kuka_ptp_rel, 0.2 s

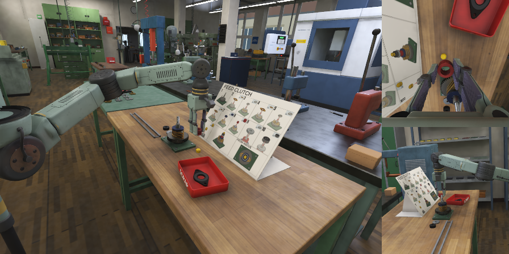R joints -45 108 84 75 74 100 55, 810 61 976, 0 0 -100, -100 -6 0, 33. Torso joints 618. Base. Camera 406 -575 1304, 46 80 -39, 87 -49 4

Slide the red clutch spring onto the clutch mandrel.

PTP_REL {A1 -3.53, A2 2.07, A3 -2.09, A4 -1.17, A5 -1.34, A6 2.75, A7 3.67}
GRIP(27.6)
